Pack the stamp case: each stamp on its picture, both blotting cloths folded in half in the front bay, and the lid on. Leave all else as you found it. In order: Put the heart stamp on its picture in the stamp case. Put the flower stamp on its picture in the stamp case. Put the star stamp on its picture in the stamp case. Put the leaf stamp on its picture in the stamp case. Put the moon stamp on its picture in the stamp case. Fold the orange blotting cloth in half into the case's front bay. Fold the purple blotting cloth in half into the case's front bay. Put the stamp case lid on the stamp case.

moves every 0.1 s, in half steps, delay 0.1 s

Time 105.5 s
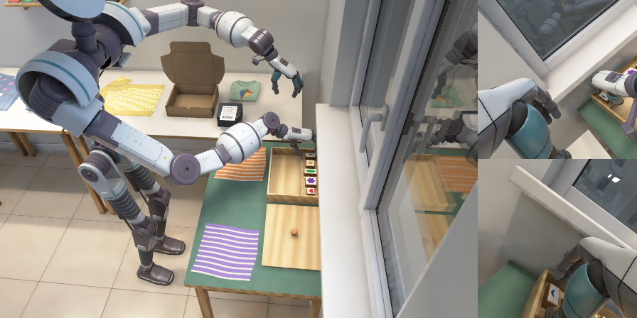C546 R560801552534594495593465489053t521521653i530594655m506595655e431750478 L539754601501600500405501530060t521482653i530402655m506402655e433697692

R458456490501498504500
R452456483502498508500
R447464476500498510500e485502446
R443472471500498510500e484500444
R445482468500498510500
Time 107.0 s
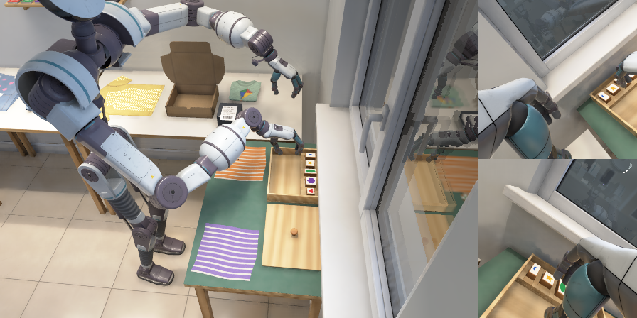C546 R536789541523597498597477491049t521523653i530592655m506593655e421754457 L536756600501600500405501530054t521479653i530405655m506405655e432697693

R454500481500498508500t500502500i500499500m500498500 L452534489498496500500t500501500i500501500m500501500
R443502477502498510500t500502500i500498500e475504459 L441544486499496502500t500497500i500503500m500502500
R436504477502496510500t500499500i500502500 L438550482499496502500t500499500i500502500
R436504473500496510500 L437554479499496502500t500499500i500501500m500501500
R434502475501498512500 L436556477499496502500t500495499i500504499m500503499
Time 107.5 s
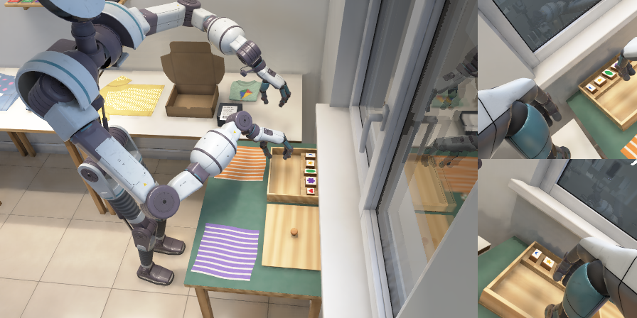C546 R521790535516599499598484493046t522525653i530591654m506591654e414756447 L522767597500600499404500526048t522477653i530408655m506408655e427698696

R431502480503498512500 L436554473t500498500i500501500m500501500
R428506485503496512500e469504465 L435552471498498500500t500499500
R429510489501496512500e469504468 L435550469500498500500
R430512493500498510500e469506475 L432550467500496500500
R429518495500498510500e464512478 L432550467
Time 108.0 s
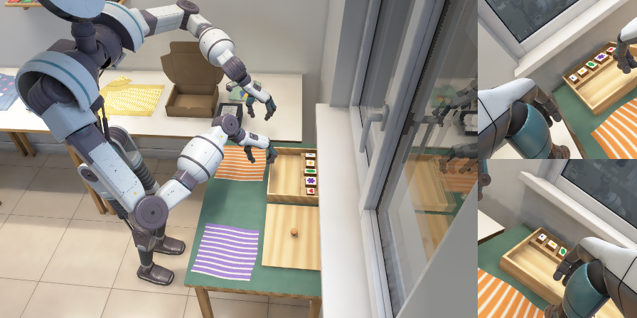C546 R503791532508600501600492495046t522525653i530591654m506591654e405757439 L505781589500600498403500524045t521475653i530409655m506409655e424703696

R427518496500498508500e464512478 L434550467
R431524496500500508500e462512481 L440554467500498500500
R435530497502500508500e463512484 L446560466500496502500
R446542499502498508500 L457570469500496502500
R457552500500498508500 L469576475
